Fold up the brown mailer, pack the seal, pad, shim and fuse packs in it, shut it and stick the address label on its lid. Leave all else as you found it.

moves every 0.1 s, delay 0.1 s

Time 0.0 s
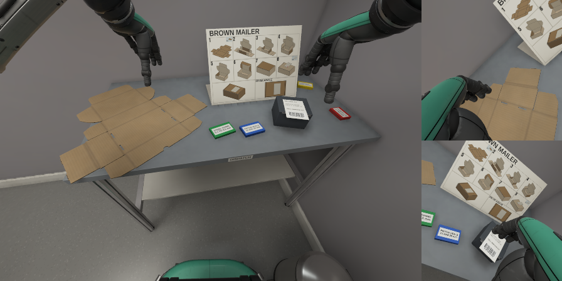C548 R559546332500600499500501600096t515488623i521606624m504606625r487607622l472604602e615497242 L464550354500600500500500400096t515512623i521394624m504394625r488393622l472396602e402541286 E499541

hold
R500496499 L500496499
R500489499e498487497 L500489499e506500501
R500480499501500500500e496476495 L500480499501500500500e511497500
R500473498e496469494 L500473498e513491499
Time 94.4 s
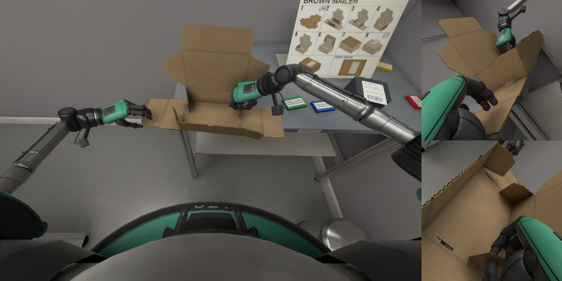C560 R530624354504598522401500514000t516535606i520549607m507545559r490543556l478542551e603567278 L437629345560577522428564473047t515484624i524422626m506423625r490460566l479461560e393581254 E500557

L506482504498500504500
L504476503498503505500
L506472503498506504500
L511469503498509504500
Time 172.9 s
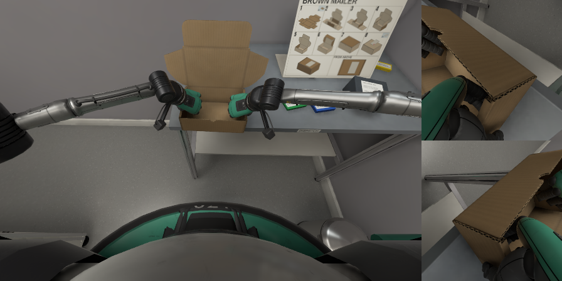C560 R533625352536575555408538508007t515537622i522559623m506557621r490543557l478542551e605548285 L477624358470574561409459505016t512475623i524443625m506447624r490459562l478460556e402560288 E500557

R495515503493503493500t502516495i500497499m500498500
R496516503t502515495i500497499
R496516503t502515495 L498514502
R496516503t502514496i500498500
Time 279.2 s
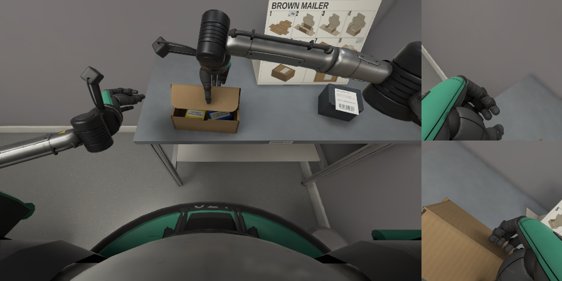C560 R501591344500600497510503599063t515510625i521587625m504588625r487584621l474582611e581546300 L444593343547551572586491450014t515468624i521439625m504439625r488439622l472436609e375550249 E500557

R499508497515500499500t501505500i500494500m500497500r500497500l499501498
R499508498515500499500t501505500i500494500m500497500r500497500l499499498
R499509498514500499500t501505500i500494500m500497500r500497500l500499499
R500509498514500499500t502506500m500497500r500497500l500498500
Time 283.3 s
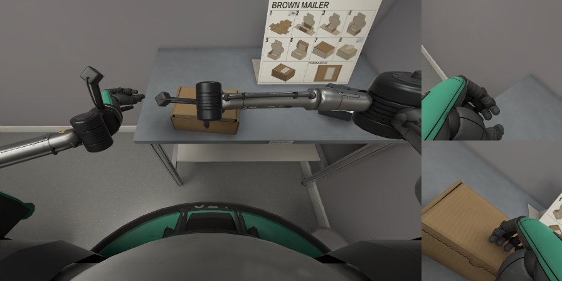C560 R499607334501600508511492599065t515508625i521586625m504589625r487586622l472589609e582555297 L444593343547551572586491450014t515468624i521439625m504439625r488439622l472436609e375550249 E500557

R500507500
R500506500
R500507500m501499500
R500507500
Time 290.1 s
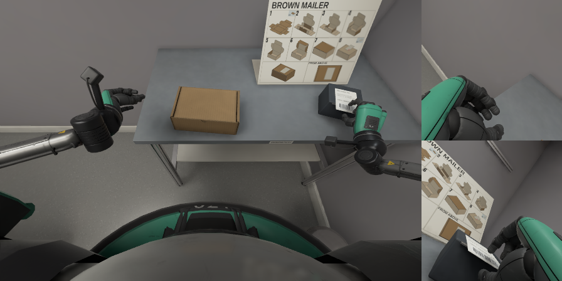C560 R624612342528561574521421558015t515526625i515568626m506543574r490540566l479539560e627540239 L444593343547551572586491450014t515468624i521439625m504439625r488439622l472436609e375550249 E500557

hold
hold
Rt500505500i500496500
Rt500507500i500494500
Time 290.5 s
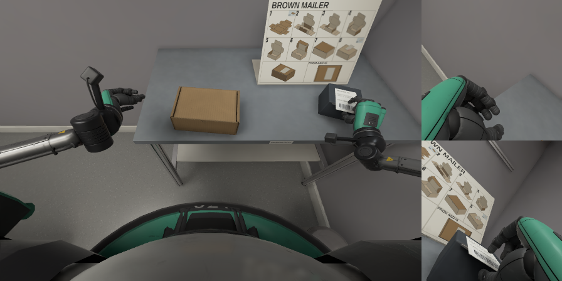C560 R625612344528561574521421558015t515526625i515568626m506543574r490540566l479539560e627541241 L444593343547551572586491450014t515468624i521439625m504439625r488439622l472436609e375550249 E500557

Ri500494500
Rt500506500i500494500
Rt500505500i500494500
Rt500506500i501494500
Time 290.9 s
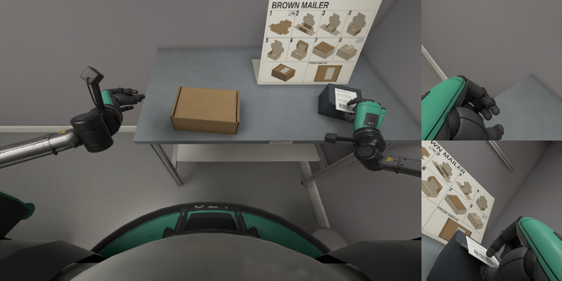C560 R625612344528561574521421558003t515534625i515560626m506543574r490540566l479539560e627541240 L444593343547551572586491450014t515468624i521439625m504439625r488439622l472436609e375550249 E500557

Rt500506500i501493500
Rt500506500i500497500
Rt501504499i501494498
Rt501508496i502489495m500500498r500500498l500500498
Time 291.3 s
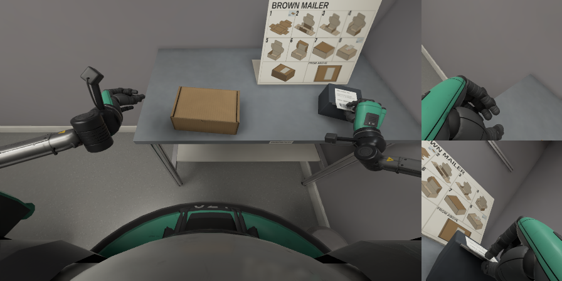C560 R625612344528561574521421557000t515539625i516556627m506543574r490540566l479539560e627541241 L444593343547551572586491450014t515468624i521439625m504439625r488439622l472436609e375550249 E500557

Rt502513494i503485493m500500497r500500497l501500497
Rt501512495i503484493m500500497r500500497
Rt501510496m500500497r500500497l501501497
Rm500500497r500500497
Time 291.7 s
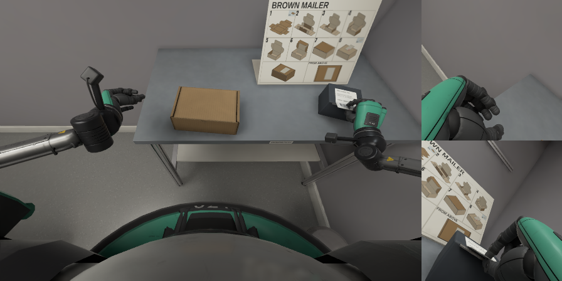C560 R625612344528561574521421557000t515542623i516555626m506544571r490540563l479539557e627541240 L444593343547551572586491450014t515468624i521439625m504439625r488439622l472436609e375550249 E500557

Rt501509497m500500497r500500497l500500498
Rm500500497r500500497l500500498
Rm500500497l500500498
R499501499m500500497r500501497l500501498
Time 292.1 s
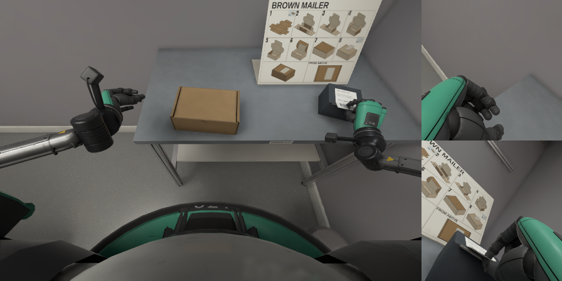C560 R625612344528561574521421557000t515542623i516555626m506544567r490540559l479540554e627541241 L444593343547551572586491450014t515468624i521439625m504439625r488439622l472436609e375550249 E500557

R499496500
R499489500m500501498l500501498
R500481501m500501498r499501499
R501474503t501512496l500501499
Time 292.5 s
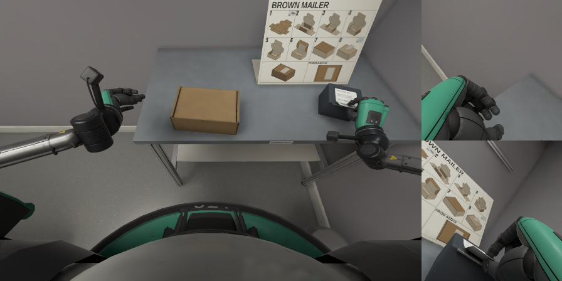C560 R625609344528561574521421558000t515541624i517552625m507544564r490541557l478541551e627540239 L444593342547551572586491450014t515468624i521439625m504439625r488439622l472436609e375550249 E500557

R502467507
R503464510r500502499
R504461512
R504459513500499500500
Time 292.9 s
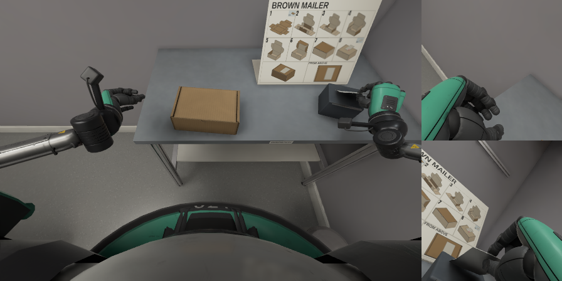C560 R626596347528561574521421558000t515542624i517552625m507545563r490542556l478542551e628535234 L444593343547551572586491450014t515468624i521439625m504439625r488439622l472436609e375550249 E500557

R503457511
R502459507
R501473503
hold
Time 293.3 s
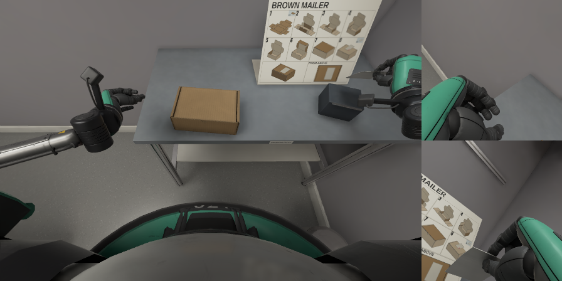C560 R628579351527562574521421558000t515542624i517552625m507545563r490543556l478542551e628531229 L444593343547551572586491450014t515468624i521439625m504439625r488439622l472436609e375550249 E500557

hold
hold
hold
R478501499501499500500
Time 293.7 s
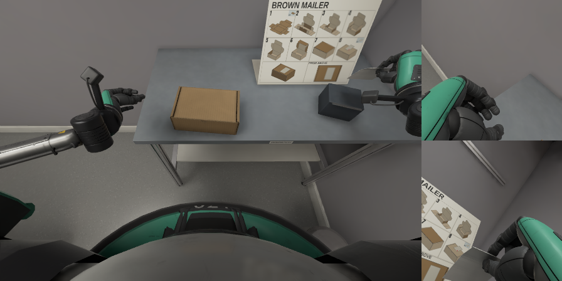C560 R628579351527562574521421558000t515542624i517552625m507545563r490543556l478542551e628531228 L444593343547551572586491450014t515468624i521439625m504439625r488439622l472436609e375550249 E500557

R456502498501498500500t503512495i502488495
R445503498500497499500
R445503498500497499500
R445503498500497500500
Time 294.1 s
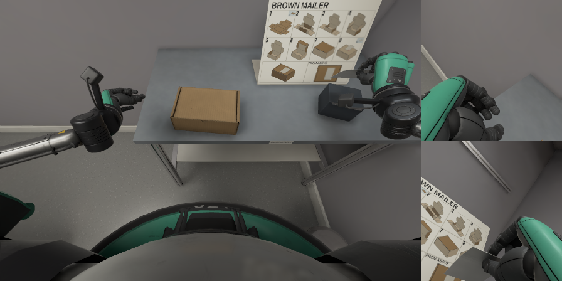C560 R611580351525561575518421558000t516542624i517552625m507545563r490543556l478542551e628532231 L444593343547551572586491450014t515468624i521439625m504439625r488439622l472436609e375550249 E500557

R446502498500497501500
R446502498500497500500
R446503498501497500500
R445503498501497500500e493517533
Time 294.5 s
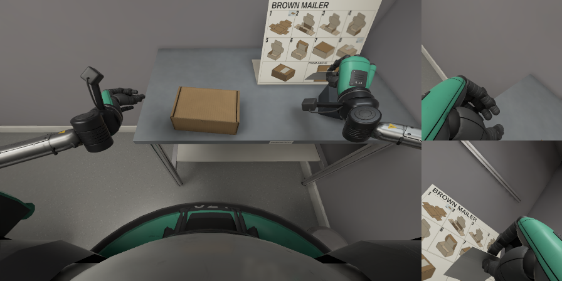C560 R588581351522561576516421558000t516542624i517552625m507545563r490543556l478542551e628537240 L444593343547551572586491450014t515468624i521439625m504439625r488439622l472436609e375550249 E500557

R446503498500497500500e490517535
R446502499500496500500e487517536
R446503498500497500500
R446502498501497500500
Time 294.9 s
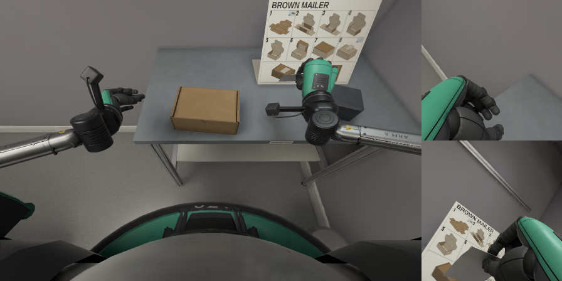C560 R565582350518560578513420559000t516542623i517552625m507545563r490543556l478542551e624545254 L444593343547551572586491450014t515468624i521439625m504439625r488439622l472436609e375550249 E500557

R446503498500497500500
R446503498500497500500e472521537
R446502498501497500500e468519537
R445502498501496500500e465519534
